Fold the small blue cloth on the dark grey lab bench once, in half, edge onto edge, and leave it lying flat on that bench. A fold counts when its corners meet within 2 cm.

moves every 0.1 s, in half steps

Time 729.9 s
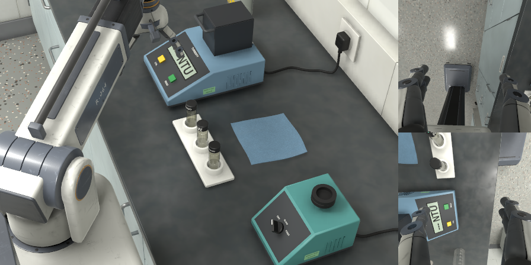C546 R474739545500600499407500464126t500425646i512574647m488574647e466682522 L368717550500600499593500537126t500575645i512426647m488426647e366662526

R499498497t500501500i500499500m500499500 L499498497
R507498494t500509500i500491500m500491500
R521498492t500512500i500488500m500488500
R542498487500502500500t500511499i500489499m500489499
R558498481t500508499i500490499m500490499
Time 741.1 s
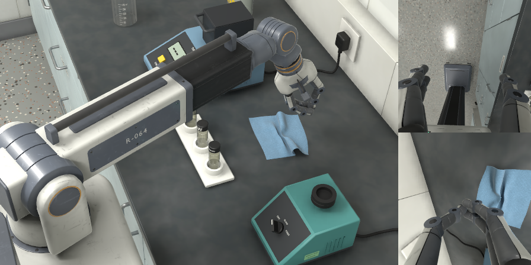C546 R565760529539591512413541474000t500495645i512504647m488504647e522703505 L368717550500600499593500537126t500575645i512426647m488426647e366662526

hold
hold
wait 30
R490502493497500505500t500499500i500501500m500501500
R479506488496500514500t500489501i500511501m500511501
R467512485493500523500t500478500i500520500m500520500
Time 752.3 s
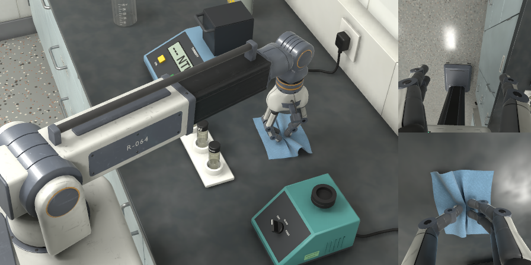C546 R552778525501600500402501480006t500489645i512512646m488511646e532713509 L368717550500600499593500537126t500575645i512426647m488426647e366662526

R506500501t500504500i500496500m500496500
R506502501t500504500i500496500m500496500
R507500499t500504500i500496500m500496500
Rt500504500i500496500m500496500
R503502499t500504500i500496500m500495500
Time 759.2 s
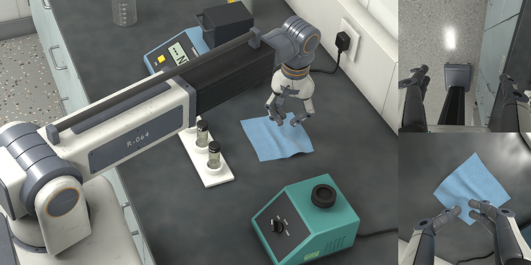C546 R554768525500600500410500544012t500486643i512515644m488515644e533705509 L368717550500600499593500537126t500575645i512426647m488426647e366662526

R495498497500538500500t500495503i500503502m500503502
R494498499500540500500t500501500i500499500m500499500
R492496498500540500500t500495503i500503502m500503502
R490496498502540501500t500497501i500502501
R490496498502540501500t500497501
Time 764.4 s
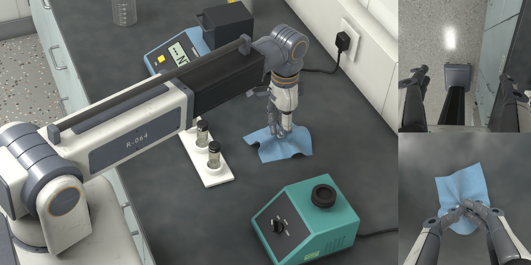C546 R549772521502600491476509597000t500493646i512505647m488505647e528709510 L368717550500600499593500537126t500575645i512426647m488426647e366662526

R501454483477500493500
R505458480477500493500
R505460476474500494500
R506462469474500494500
R506464469472500493500
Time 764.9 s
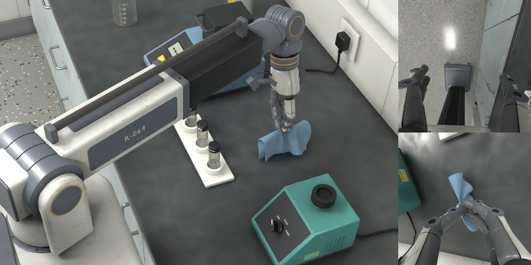C546 R551762515507595471477530592000t500493646i512505647m488505647e527703516 L368717550500600499593500537126t500575645i512426647m488426647e366662526

R505472471477500493500
R504480478482500496500
R502488486490500498500
R501494494
hold
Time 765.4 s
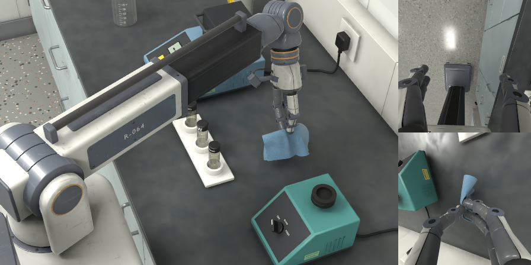C546 R552758511510590459478543588000t500493646i512505647m488505647e527702519 L368717550500600499593500537126t500575645i512426647m488426647e366662526

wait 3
R499498497
hold
R499498497
hold
hold
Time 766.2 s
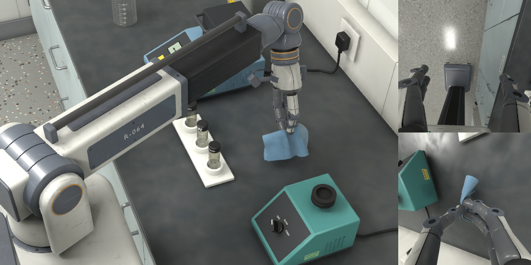C546 R552758511510590459478543588000t500493646i512505647m488505647e527702519 L368717550500600499593500537126t500575645i512426647m488426647e366662526

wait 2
R496502505498500499500
R494506513496500498500
R492516525495500497500
R491522533495500497500
R489528537
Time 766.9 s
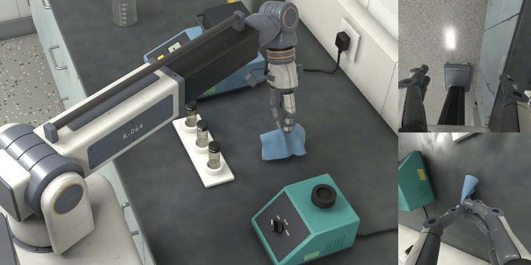C546 R551762515511589455479546586000t500493646i512505647m488505647e526706524 L368717550500600499593500537126t500575645i512426647m488426647e366662526

R489526537498500499500
R487526536500500500500
R489526537504500502500
R488526539507500503500
R488524539510500502500
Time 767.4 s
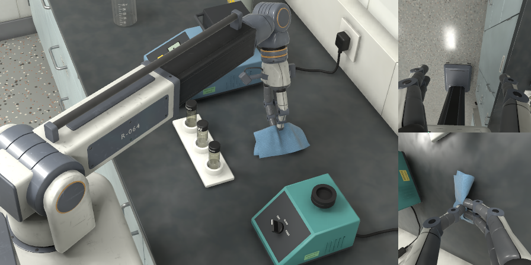C546 R548769525511589456478545587000t500493646i512505647m488505647e525712533 L368717550500600499593500537126t500575645i512426647m488426647e366662526

R488520539510500502500
R488516539513500502500
R489514541518500504500
R487512541522500506500
R489508532520500505500
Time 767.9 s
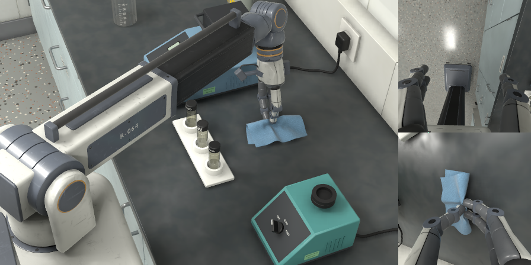C546 R546775536508594468477533591000t500493646i512505647m488505647e524714537 L368717550500600499593500537126t500575645i512426647m488426647e366662526

R491502524516500503500
R496500514
R498498504504500500500
hold
R499496497502500501500
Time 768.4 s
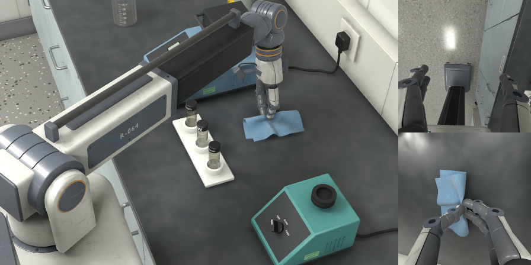C546 R545776540507596474477526594000t500493646i512505647m488505647e524714536 L368717550500600499593500537126t500575645i512426647m488426647e366662526

hold
hold
R498494499t500504498i500497498m500497498
R497494501t500496499i500504499m500505499
R496492505t500488500i500513500m500513500
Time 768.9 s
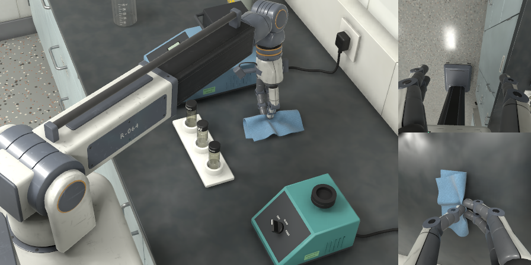C546 R545775540506597475477526594000t500493645i512506647m488506647e524713536 L368717550500600499593500537126t500575645i512426647m488426647e366662526

R497490507t500485500i500515500m500515500
R496482509502500501500m500512500
R496476509504500500500
R495470506508500502500
R496468505510500502500
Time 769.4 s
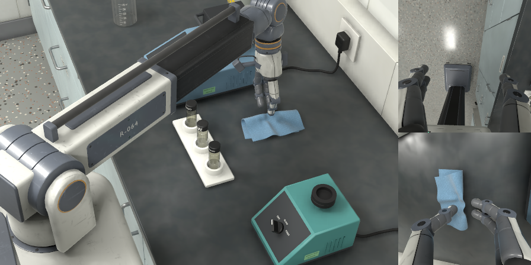C546 R544771542506597478477523594025t500478645i512521647m488521647e524710537 L368717550500600499593500537126t500575645i512426647m488426647e366662526

R498464499510500502500
R500464496508500502500
R500474496
hold
R499496497502500501500
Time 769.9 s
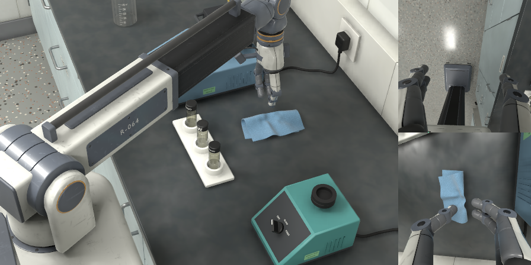C546 R544765543504598483476518596026t500478645i512521647m488521647e524704534 L368717550500600499593500537126t500575645i512426647m488426647e366662526

R499498497
hold
R504480495502500501500t500492500i500508500m500508500
R513452491506500501500t500483500i500517500m500517500
R529432481513500502500t500477500i500524500m500523500
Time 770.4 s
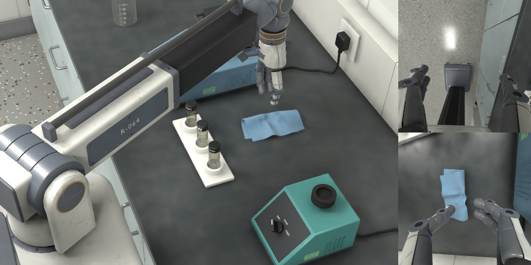C546 R545762542503599485476515596041t500470646i512528647m488528647e526701532 L368717550500600499593500537126t500575645i512426647m488426647e366662526

R544434472520498505500t500474500i500527500m500526500
R550448469520498505500t500472500i500527500m500527500
R543460474518500504500t500472499i500525499m500527499
R528474482513500502500t500480500i500517500m500518500
Rt500490500i500511500m500511500
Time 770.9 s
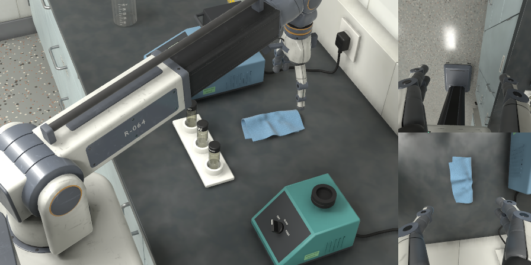C546 R555750537500600500475500597122t500429646i512567647m488568647e536690520 L368717550500600499593500537126t500575645i512426647m488426647e366662526

Rt500497500i500507500m500506500
Rt500499499
hold
Rt500504500i500496500m500496500
R497498496500492500500t500512500i500488500m500488500
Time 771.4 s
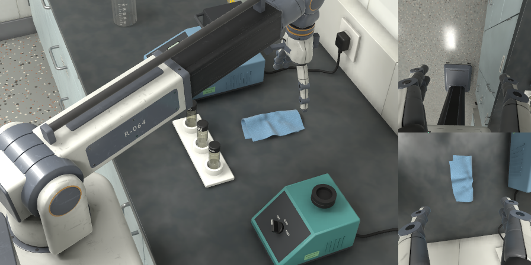C546 R556750537500600500475500597126t500427645i512573647m488573647e536690520 L368717550500600499593500537126t500575645i512426647m488426647e366662526

R496500494500484500500t500512500i500489499
R494504493500474500500t500510500i500491499m500490499
R494506490500466500500t500506499i500490499m500490499
R492508489500460500500t500505500i500489500m500489500
R491510487500460500500t500505500i500488500m500489500
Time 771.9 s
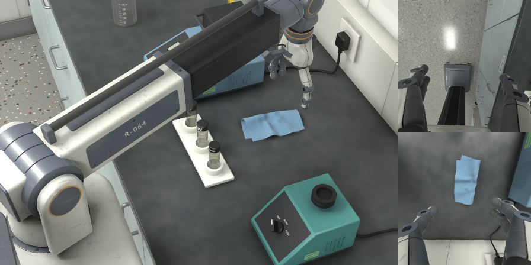C546 R555752535500600500453500588095t500442646i512555647m488554647e535692518 L368717550500600499593500537126t500575645i512426647m488426647e366662526

R491512487500460500500t500506500i500488500m500488500
R491512487500460500500t500507500i500488500m500489500
R491510487500460500500t500508500i500489500m500488500
R489510486500460500500t500509500i500495500m500495500
R489512486500460500500t500509500i500496500m500495500
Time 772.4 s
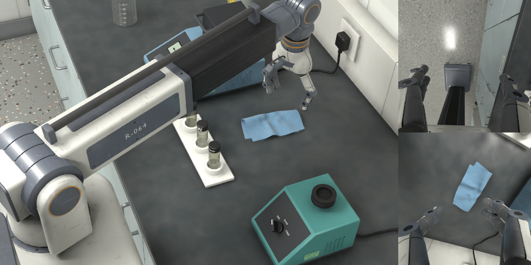C546 R553756532499600500426499567069t500453646i512539647m488538647e533695516 L368717550500600499593500537126t500575645i512426647m488426647e366662526

R491514487499460502500t500509500i500497500
R491512487499460502500t500499500i500498500
R491512487500460500500t500505499i500493499m500494499
R491512487500460500500t500504500i500499500m500499500
R492514489500462500500t500506500i500497500m500497500
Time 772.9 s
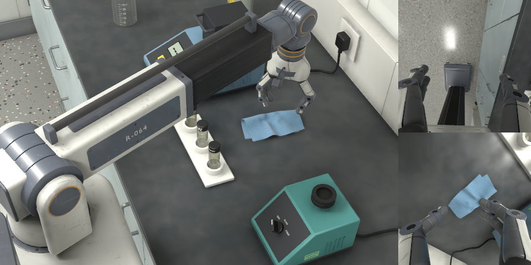C546 R550760529498600500407499537055t500461645i512534646m488534646e532698513 L368717550500600499593500537126t500575645i512426647m488426647e366662526

R494514490500462500500t500502500i500502500m500502500
R494514490500460500500i500502500m500502500
R494514490500460500500
R494516490500460500500
R494516493500460500500
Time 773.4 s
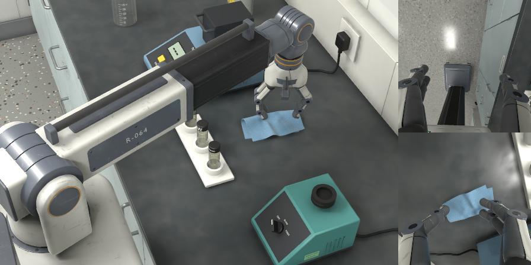C546 R549764527498600499400498503055t500463645i512535646m488535647e530702512 L368717550500600499593500537126t500575645i512426647m488426647e366662526

R495516496502460501500
R497518496502462501500
R499518497500462500500
R499514497500462500500
R498510499500466500500
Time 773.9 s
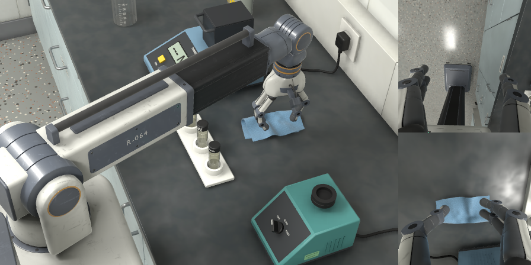C546 R549769527498600499405497470055t500463645i512536646m488536647e530706511 L368717550500600499593500537126t500575645i512426647m488426647e366662526

R498508499500480500500
R498506499
hold
hold
hold
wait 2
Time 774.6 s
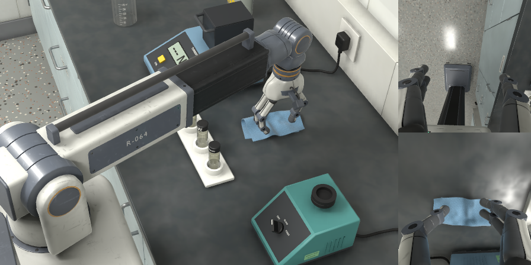C546 R549771527498600499408497461055t500463645i512536646m488536647e530708512 L368717550500600499593500537126t500575645i512426647m488426647e366662526

hold
R498494499
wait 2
R499498497
hold
R499496497500504500500t500508500i500492500m500492500
R496494498500510500500t500512500i500488500m500488500
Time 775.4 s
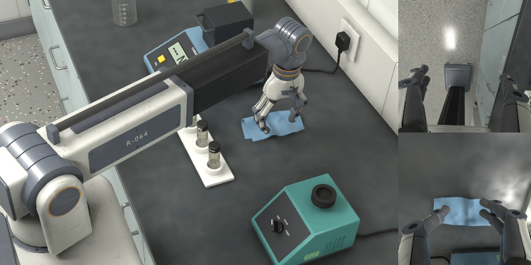C546 R549771527498600499407497462052t500465645i512534646m488534647e530708512 L368717550500600499593500537126t500575645i512426647m488426647e366662526

R494490499500520500500t500512500i500488500m500488500
R492488498502530501500t500512500i500488500m500488500
R491486500502538501500
R489486499502540501500t500506498i500495499m500495499
R487484500499540502500t500503500i500497500m500497500
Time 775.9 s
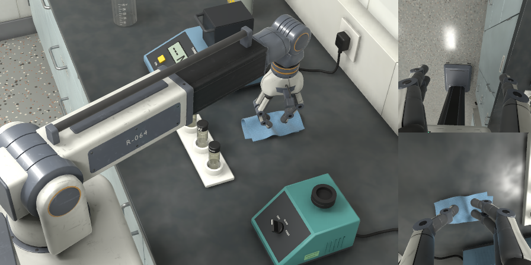C546 R547769527497600500401497487020t500481645i512519646m488519646e529706511 L368717550500600499593500537126t500575645i512426647m488426647e366662526

R485484499499540502500t500505499i500496499m500496499
R483486499500540500500t500513496i500490497m500490497
R482490500502540501500t500501500i500499500m500499500
R480492500502538501500t500507497i500494498m500494498
R480496500502538501500t500495503i500504502m500503502
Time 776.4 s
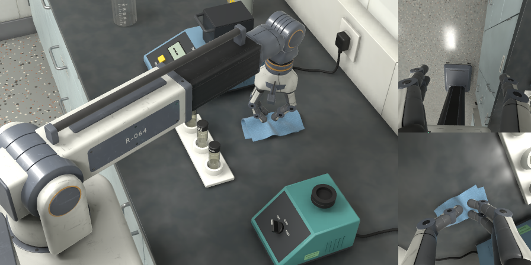C546 R543766528496600501402496522006t500489643i512513645m488513645e526704510 L368717550500600499593500537126t500575645i512426647m488426647e366662526

R480498500500538500500t500502500i500499500m500499500
R480500500499540502500t500495503i500503502m500503502
R480500500501540503500
R480500500502540501500t500496501
R480500500502540501500
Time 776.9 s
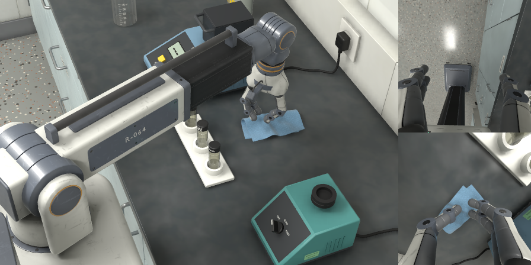C546 R538767528496600503416495553012t500485646i512514647m488514647e522704509 L368717550500600499593500537126t500575645i512426647m488426647e366662526

R480502500500538500500
R480502500500538500500
R480502500502538501500
R482502500502540501500
R483504499501540503500
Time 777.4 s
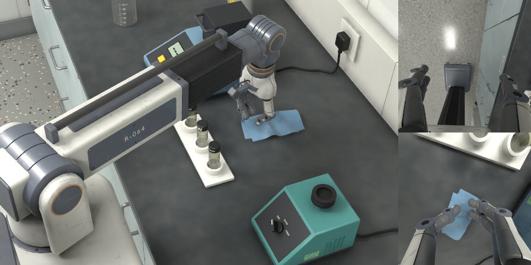C546 R534768528497600504438495579013t500484645i512515647m488514647e517705508 L368717550500600499593500537126t500575645i512426647m488426647e366662526

R481504498499540502500
R481506498500538500500
R484506497502536501500
R488506497502530501500
R491504496500520500500
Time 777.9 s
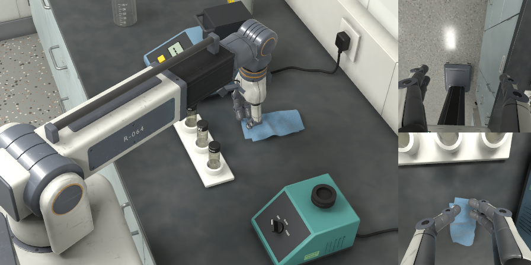C546 R530770528498600505466494594013t500484645i512515647m488514647e513707507 L368717550500600499593500537126t500575645i512426647m488426647e366662526

R492504498
R495502497500502500500
R496504498
hold
hold
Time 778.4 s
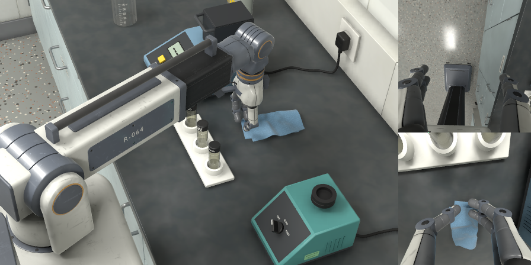C546 R529772528498600505470495595013t500484645i512515647m488514647e512708507 L368717550500600499593500537126t500575645i512426647m488426647e366662526

hold
R499498497
R500508500
R499518502502502501500
R499522502
R498520499
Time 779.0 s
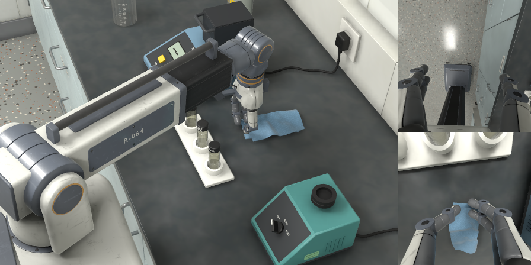C546 R529775529498600506471494595013t500484645i512515647m488514647e512711507 L368717550500600499593500537126t500575645i512426647m488426647e366662526

R498514499
R498510499
R498506499
R498504499
hold
Rt500499501
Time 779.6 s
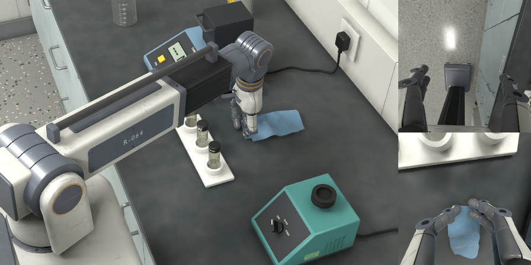C546 R529778529498600506471494595012t500485645i512515647m488514647e512713508 L368717550500600499593500537126t500575645i512426647m488426647e366662526

hold
hold
Ri500510500m500509500
hold
Ri500510500m500510500
Ri500508500m500510500
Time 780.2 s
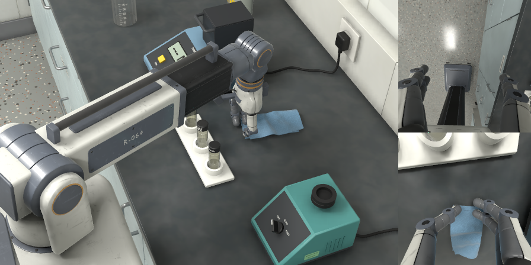C546 R529778529498600506471494595021t500485645i512525647m488523647e512713508 L368717550500600499593500537126t500575645i512426647m488426647e366662526

Ri500506500
hold
hold
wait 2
R498496499
R499488497
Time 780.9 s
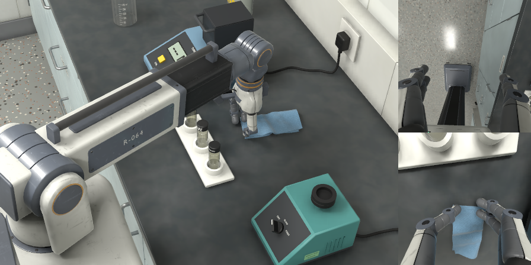C546 R529777529498600506471494595027t500485645i512530647m488529647e512713508 L368717550500600499593500537126t500575645i512426647m488426647e366662526

R501476498
R503464499
R506454501
R511452501
R509466500
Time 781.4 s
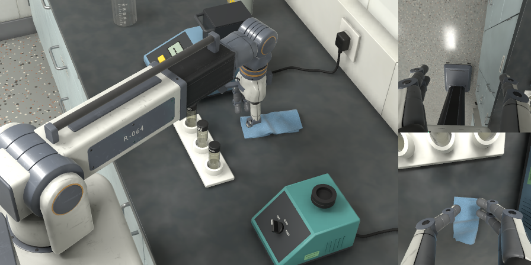C546 R531768529498600506471494595028t500484646i512530647m488529647e513706508 L368717550500600499593500537126t500575645i512426647m488426647e366662526

hold
hold
R518470504t500495500i500494500m500494500
R540444510498502499500t500483500i500502500m500502500
R561434516496504498500t500476500i500512500m500512500
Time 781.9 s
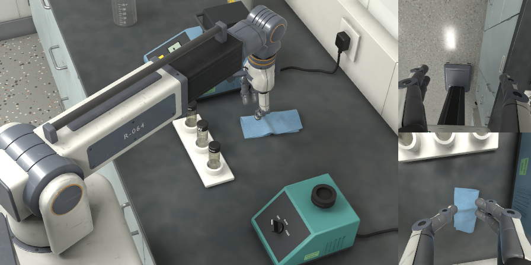C546 R536761531498600505472495596037t500474646i512529647m488528647e517701509 L368717550500600499593500537126t500575645i512426647m488426647e366662526

R567446518495504497500t500472500i500521500m500522500
R571452523495504497500t500473500i500526500m500526500
R569456522495504497500t500473499i500527499m500525499
R558464518495504497500t500473499i500527499m500527499
R543474512496504498500t500484500
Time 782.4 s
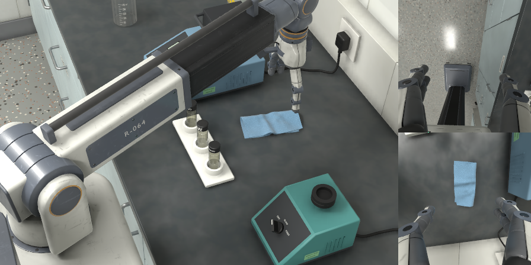C546 R552752535500600501475499597112t500435646i512564647m488563647e533691518 L368717550500600499593500537126t500575645i512426647m488426647e366662526

R526484506
R513492502t500495499m500503500
Rt500497499
hold
hold
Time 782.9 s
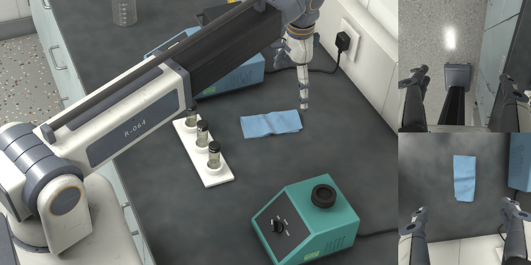C546 R556750537500600500476500597126t500425645i512574646m488574646e536690520 L368717550500600499593500537126t500575645i512426647m488426647e366662526

hold
hold
hold
hold
hold
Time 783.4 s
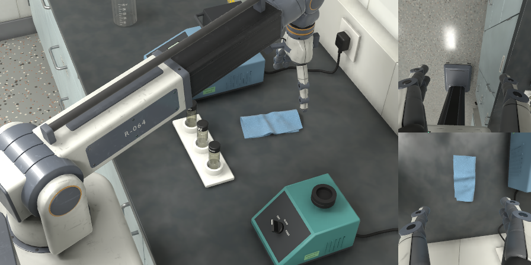C546 R556750537500600500476500597126t500425645i512574646m488574646e536690520 L368717550500600499593500537126t500575645i512426647m488426647e366662526

done
